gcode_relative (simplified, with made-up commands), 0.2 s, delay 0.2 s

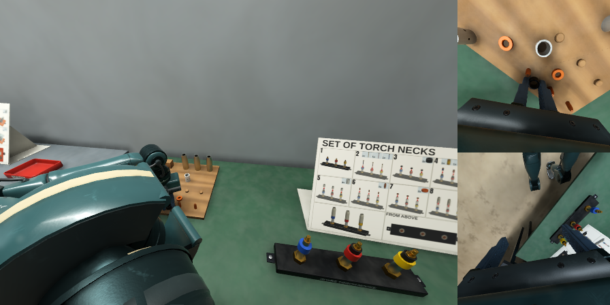R 300 -185 341, 0 0 -100, 0 100 0, 110. L 165 500 28, 1 0 -100, 95 -32 1, 20. Base. Head 50 32. Camera 87 69 488, 55 65 -53, 77 -64 0

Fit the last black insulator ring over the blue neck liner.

T2 G91 G1 X0.0 Y0.0 Z10.4 A0.0 B0.0 C0.0 S9.9
